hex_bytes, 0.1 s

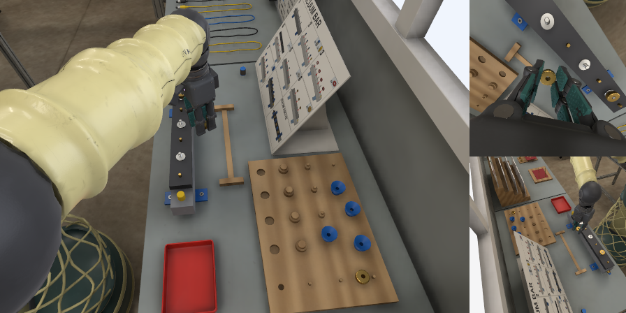R -94 536 514, 1 100 0, -54 1 84, 24. Camera 668, -2 80 60, 100 3 0

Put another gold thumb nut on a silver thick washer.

83A8FD7FF7F3810608FFF
